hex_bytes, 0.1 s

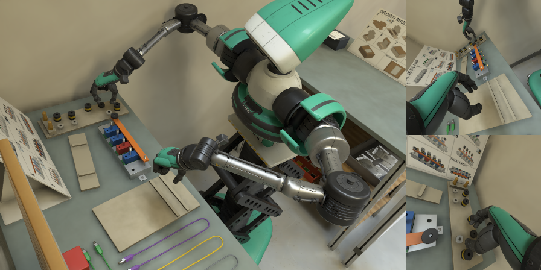R -241 871 1054, 0 100 0, -100 0 -1, 33, tips 15 23 125, 23 71 126, 6 71 126, -10 40 66, -21 39 60. L 33 789 650, -2 100 0, 72 1 -69, 34, tips 15 -23 124, 23 -71 125, 6 -71 125, -10 -40 66, -21 -39 60. Base. Camera 1801, 11 68 72, 99 -16 0

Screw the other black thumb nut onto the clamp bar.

78A84782E7FE7F4839A80800800800800800800800800800800800800800800800800800800800800800A6A800800800800800800800800800800800800800800800800800800
